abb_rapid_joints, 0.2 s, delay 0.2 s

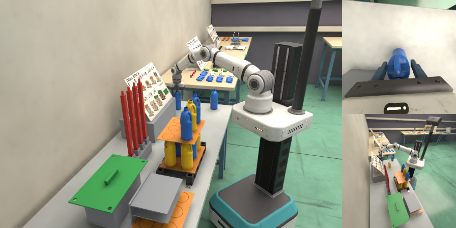R joints 83 70 54 0 56 -131, 149 -713 104, 0 0 -100, -75 66 0, 65. Torso joints 549. Base. Camera 1151 886 868, -45 -78 -43, -85 52 -5
MoveAbsJ [82.8,70.0,53.6,-0.2,56.2,-131.5], vmax, fine, tool0;
g_MoveTo 64.6;
Set_torso [549.2];
Set_base [0.0,0.0,0.0];

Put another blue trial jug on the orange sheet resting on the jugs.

MoveAbsJ [82.8,70.1,53.6,-0.2,56.3,-131.5], vmax, fine, tool0;
g_MoveTo 56.6;
